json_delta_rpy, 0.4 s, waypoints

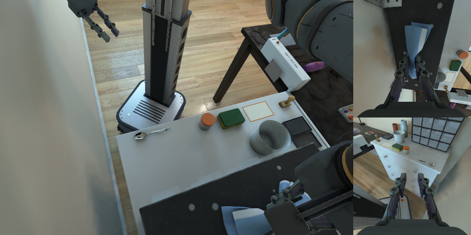R 230 -54 1008, 20 88 -42, 97 -22 0, 29. L 568 510 1166, 12 12 -99, -70 -70 -17, 13. Camera 655 334 1450, -48 -10 -87, -42 90 13

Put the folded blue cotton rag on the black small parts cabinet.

{"right": {"position": {"x": 0.0, "y": -0.1, "z": 0.0}, "rotation": {"roll": 0.1, "pitch": -0.1, "yaw": 0.0}}, "left": {"position": {"x": -2.7, "y": -2.5, "z": -18.6}, "rotation": {"roll": -0.3, "pitch": 0.7, "yaw": 0.0}}}
